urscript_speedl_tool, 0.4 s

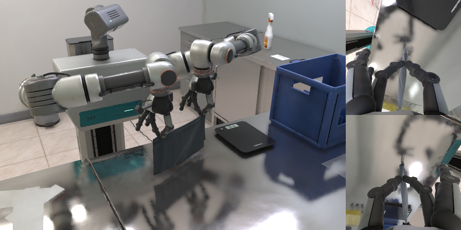R -48 553 980, -2 100 2, -75 -2 66, 0, tips 0 -12 145, 23 82 144, 0 4 147, -23 82 144. L 102 554 1150, 1 100 4, 75 2 -66, 0, tips 0 13 144, 23 -78 145, 0 -3 147, -23 -77 145. Base. Camera 730, 0 44 90, 100 1 0

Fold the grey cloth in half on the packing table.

speedl(in_tool([0.000, -0.001, -0.010, 0.00, 0.00, 0.00]), a=5) # right
rq_move(255) # right
set_thumb([0.000, 0.000, 0.000]) # right
set_index([0.000, 0.000, 0.000]) # right
set_middle([0.000, 0.000, 0.000]) # right
set_ring([0.000, 0.000, 0.000]) # right
speedl(in_tool([0.000, -0.001, -0.009, 0.00, 0.00, 0.00]), a=5) # left
rq_move(255) # left
set_thumb([0.000, 0.000, 0.000]) # left
set_index([0.000, 0.000, 0.000]) # left
set_middle([0.000, 0.000, 0.000]) # left
set_ring([0.000, 0.000, 0.000]) # left
set_base([0.000, 0.000, 0.000])
